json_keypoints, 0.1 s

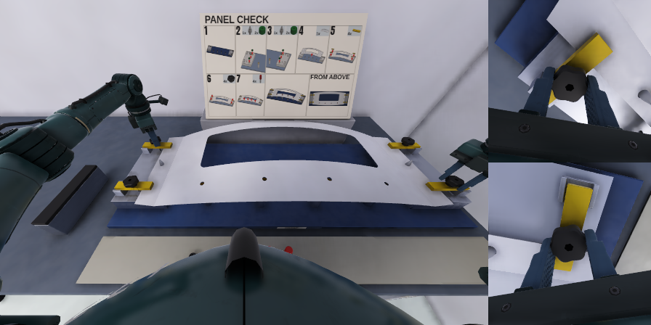R 416 -639 98, 0 -1 -100, -91 -42 0, 35. L 618 347 98, 0 -1 -100, -84 -54 1, 35. Base. Head 0 46. Camera 110 0 495, 70 0 -72, 0 -100 0
{"right": {"points": [415.4, -638.6, 218.0, 440.7, -627.9, 98.0, 390.4, -651.0, 98.1]}, "left": {"points": [618.4, 348.3, 218.0, 595.0, 332.6, 98.1, 641.5, 362.2, 97.8]}, "base": [0.0, 0.0, 0.000], "head": [0.000, 0.798]}

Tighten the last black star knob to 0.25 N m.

{"right": {"points": [415.4, -638.8, 218.0, 425.2, -637.9, 98.0, 405.5, -641.4, 98.0]}, "left": {"points": [618.5, 349.2, 218.1, 597.6, 341.1, 98.0, 640.6, 355.2, 98.1]}}
